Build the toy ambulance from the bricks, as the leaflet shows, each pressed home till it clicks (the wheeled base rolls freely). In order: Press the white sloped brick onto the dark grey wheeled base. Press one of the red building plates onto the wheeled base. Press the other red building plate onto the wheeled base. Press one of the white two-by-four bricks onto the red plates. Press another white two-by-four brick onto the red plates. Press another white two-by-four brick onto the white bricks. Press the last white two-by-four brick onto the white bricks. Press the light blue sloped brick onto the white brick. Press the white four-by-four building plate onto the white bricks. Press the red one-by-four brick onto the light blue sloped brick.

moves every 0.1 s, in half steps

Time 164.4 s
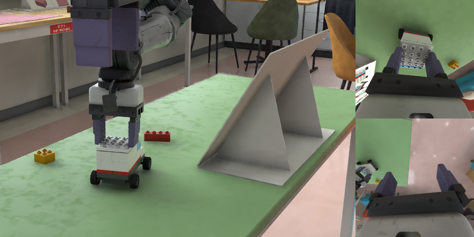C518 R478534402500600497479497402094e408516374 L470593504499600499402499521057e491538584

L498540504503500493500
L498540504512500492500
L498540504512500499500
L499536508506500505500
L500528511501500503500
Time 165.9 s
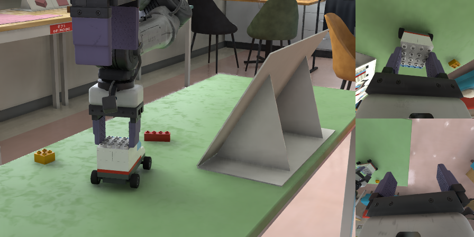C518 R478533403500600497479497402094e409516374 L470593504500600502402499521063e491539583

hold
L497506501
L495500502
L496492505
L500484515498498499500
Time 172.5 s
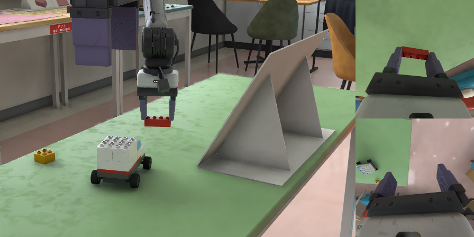C518 R478533403499600497479497402094e409516374 L488599569499600503400499505056e475515640

L494476475
L489464460500504500500
L485450441500506500500
L480442423499506502500e539510456
L477444411499506502500e549518441
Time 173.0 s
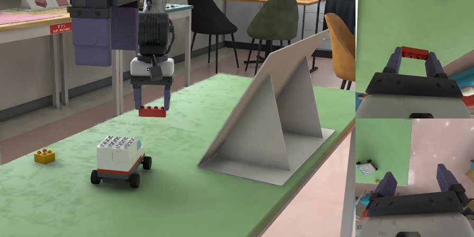C518 R478533403499600497479497402094e409516374 L484589557499600503400499509056e481516634

L472458406500508500500e549528426
L467474402500510500500
L464488394500510500500
L469496394500508500500
L473498400498508499500
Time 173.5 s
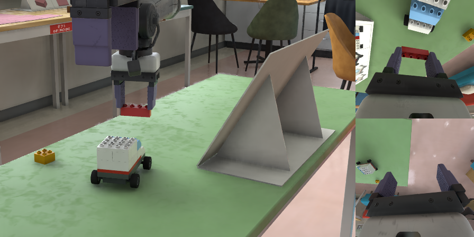C518 R478533403499600497479497402094e409516374 L476582531500600503401499517056e492526610

L477500415498508499500
L479506434500506500500
L486512454
L493516477500502500500
L497516492
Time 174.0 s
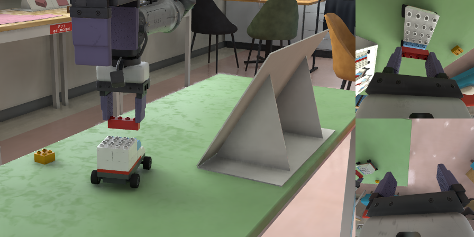C518 R478533402499600497479497402094e409516374 L472584515500600503402499521056e494533593

L500512500
L502508501
hold
L500500500
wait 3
L500502500
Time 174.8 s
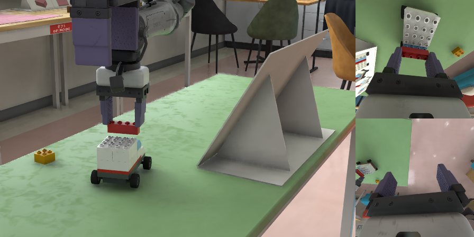C518 R478533402499600497479497402094e409516374 L472586515500600503402499521056e493533593

L500504500
L500508500
L500508500
hold
hold
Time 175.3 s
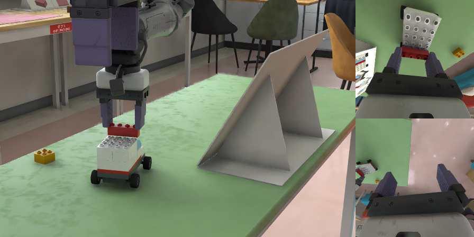C518 R478533402499600497479497402094e409516374 L472588515500600503402499521056e493534593

L500500500500498500500
hold
hold
L500506500
L499510502
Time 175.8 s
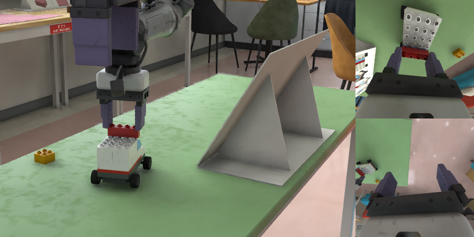C518 R478533403499600497479497402094e409516374 L472588515500600503402499520056e493534593

L497510501
L498508499
L498506499
L496506500
L494506504
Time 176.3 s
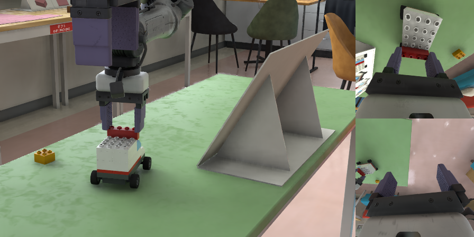C518 R478533402500600497479497402094e409516374 L472589515500600502402499520056e492535593

L492506503
L494512504
L499520502e501500498
L499526502
L500530504
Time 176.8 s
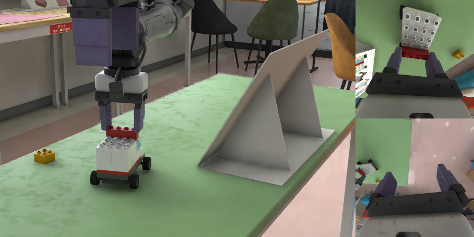C518 R478533403500600497479497402094e408516374 L471589514500600501402500520056e492534593

hold
L499530506
hold
hold
L500526504
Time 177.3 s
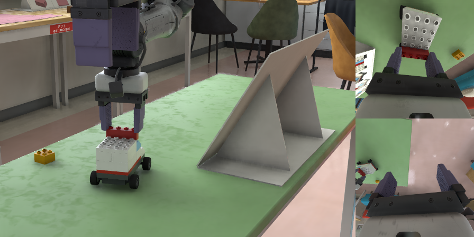C518 R478533403500600497479497402094e408516374 L471589514500600501402500521056e492534593

L500522504
L500518504
L500514504
L500512504
hold
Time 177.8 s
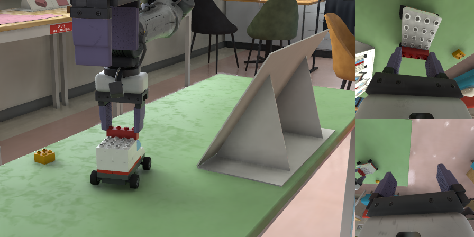C518 R478533403500600497479497402094e409516374 L472589515500600502402500521056e493534593

hold
hold
L499508502
L499502502
L500498500
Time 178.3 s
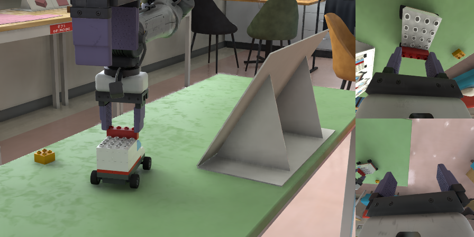C518 R478533402499600497479497402094e409516374 L471589515500600502402499520056e493534593

L500492500
L500488500
L500488500
hold
L498500499
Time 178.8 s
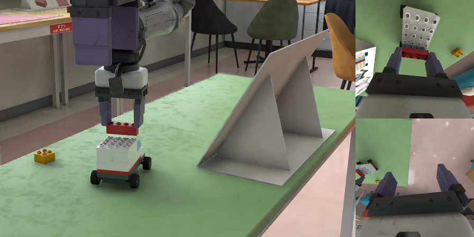C518 R478533403500600497479497402094e409516374 L471587515500600503402499520056e493533593

L498504499
hold
hold
hold
L503508499
L503516499
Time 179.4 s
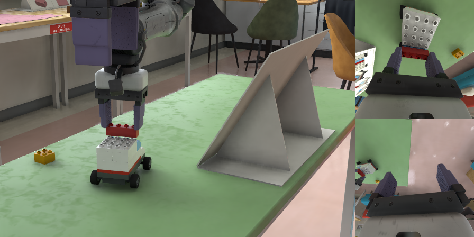C518 R478533403499600497479497402094e409516374 L472588514500600503402499520056e493534593

L503516499
hold
L499508502
L496506500
L493504501
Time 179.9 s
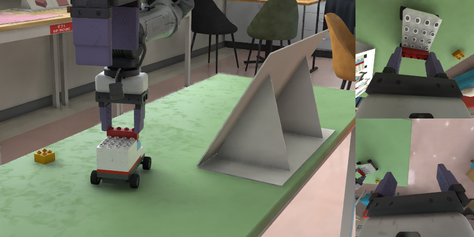C518 R478533403500600497479497402094e409516374 L472589514500600502402500520056e492534593

L493506501
L495510502
L498516504
L498522504
L498524504
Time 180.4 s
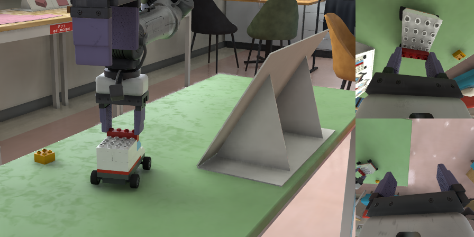C518 R478533403500600497479497402094e409516374 L472590514500600502402499520056e492535593

L498524504
hold
hold
hold
L498520504
L499514502
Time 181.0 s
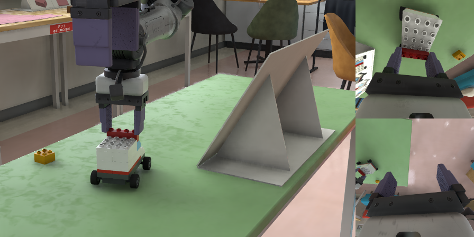C518 R478533403500600497479497402094e409516374 L472590514500600502402499520056e492535593

L498510504
L498506504
hold
hold
hold
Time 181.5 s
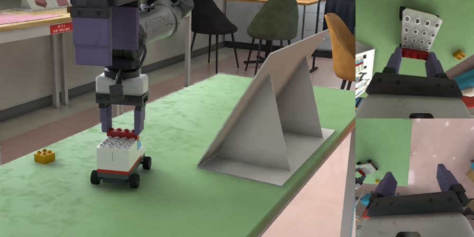C518 R478533403500600497479497402094e409516374 L472590514500600502402499520056e492535593

L499504502500500500514
L499504502500500500508
hold
hold
hold
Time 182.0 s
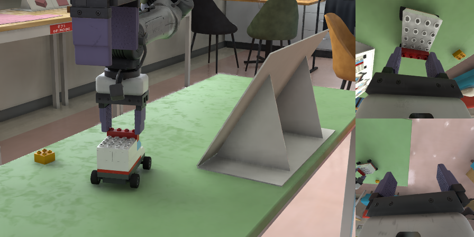C518 R478533403500600497479497402094e409516374 L472590514500600502402500520063e492535593

L497506501
hold
L496500500
L497492501
L499478502
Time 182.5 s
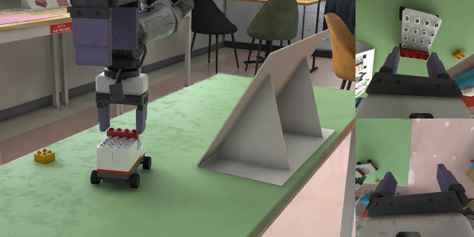C518 R478533402499600497479497402094e409516374 L471589514500600502402499520064e492534593

L502466505500500500530
L506452511
L506442520
L505434533
L503434543
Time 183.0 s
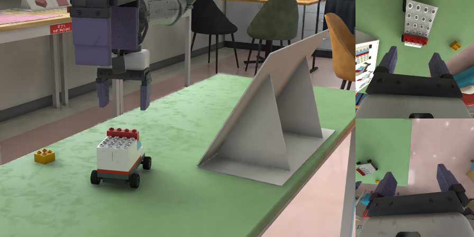C518 R478533402500600497479497402094e409516374 L472578518500600502402499520075e495529597

L503438541
L505448533
L505462522
L502474514e508478512
L501488507
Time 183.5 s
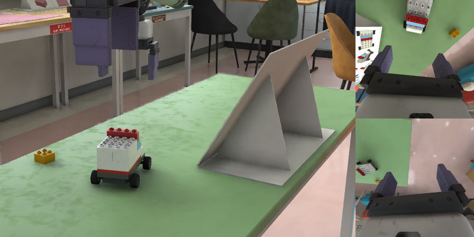C518 R478533403499600497479497402094e409516374 L473564527500600502402499520094e497521605

hold
hold
L500500500
hold
hold
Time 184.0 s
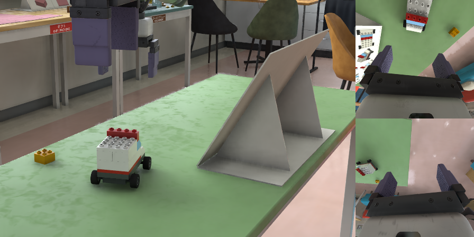C518 R478533403499600497479497402094e409516374 L473563527500600502402499520094e498521605

hold
hold
hold
hold
hold
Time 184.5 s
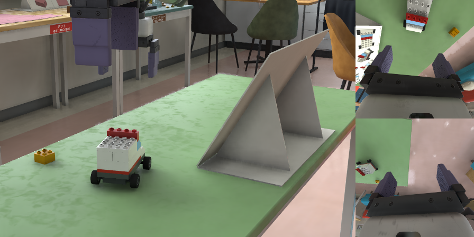C518 R478533403499600497479497402094e409516374 L473563527500600502402499520094e498521605

done
